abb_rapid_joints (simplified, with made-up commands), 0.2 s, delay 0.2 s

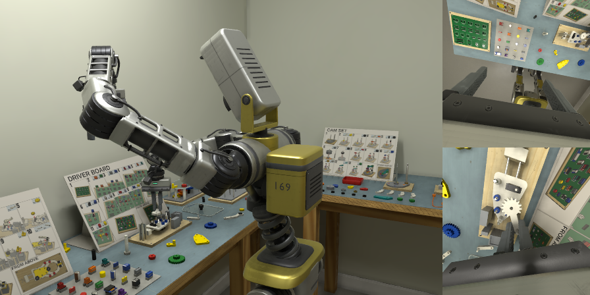R joints 85 20 -99 55 -87 79 -86, 576 -154 91, -1 1 -100, 86 52 0, 11. L joints 134 43 -97 86 -59 115 -133, 403 236 463, 0 0 -100, 0 -100 0, 110. Torso joints 447. Base. Camera -470 1035 629, 52 -83 -19, -85 -52 -2
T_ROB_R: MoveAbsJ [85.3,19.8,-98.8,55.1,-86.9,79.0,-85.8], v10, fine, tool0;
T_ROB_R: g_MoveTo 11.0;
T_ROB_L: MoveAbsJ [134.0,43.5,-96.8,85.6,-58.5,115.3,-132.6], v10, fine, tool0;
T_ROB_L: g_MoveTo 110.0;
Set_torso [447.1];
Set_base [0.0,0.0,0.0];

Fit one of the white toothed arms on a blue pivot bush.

T_ROB_R: MoveAbsJ [84.3,19.2,-99.0,54.6,-87.3,78.0,-86.1], v40, fine, tool0;
T_ROB_R: g_MoveTo 0.0;
